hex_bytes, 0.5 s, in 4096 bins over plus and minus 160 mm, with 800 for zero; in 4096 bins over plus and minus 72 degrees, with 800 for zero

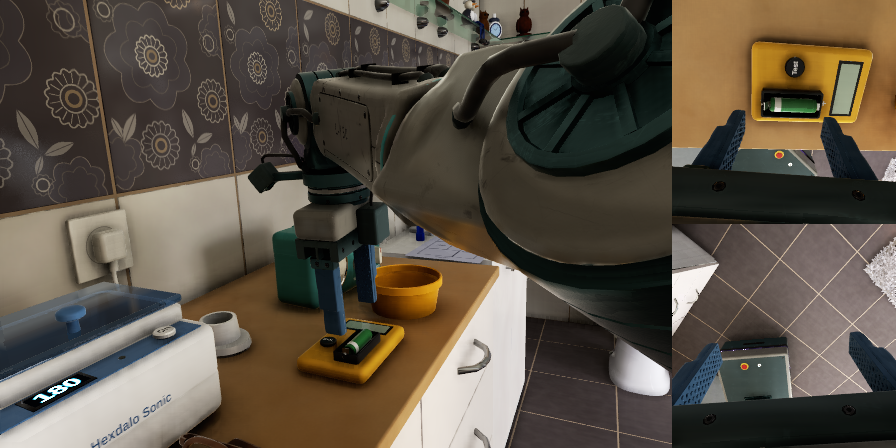R 630 23 896, 0 100 0, 96 0 28, 110. L 5 191 485, 4 100 8, 48 -9 87, 65. Camera 267, -1 20 98, 100 6 0

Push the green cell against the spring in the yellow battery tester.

8017FF80080080080000080884594680D8087F368A
